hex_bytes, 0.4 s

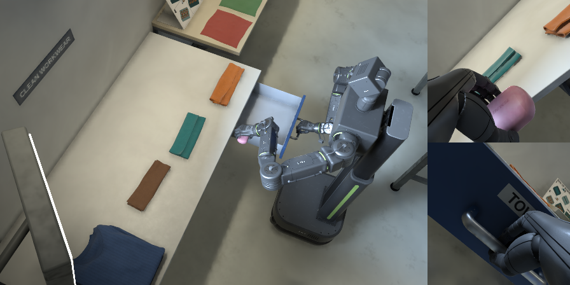R 558 1965 1178, -36 92 15, -85 -39 36, 0, tips 12 37 102, 17 42 104, 5 39 103, -10 38 101, -24 48 92. L 206 1710 1001, -9 99 4, 93 10 -37, 49, tips 12 -8 104, 17 -70 105, 3 -70 105, -10 -70 102, -23 -66 92. Base. Camera 2641, 3 87 49, 100 -3 0

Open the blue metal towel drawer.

7F97F87FC800800800FFF7FA7DD81F7FD81080F80080080080080C8067FF80D80780080080080080080091B800800800800800800800800800800800800800800800800800800
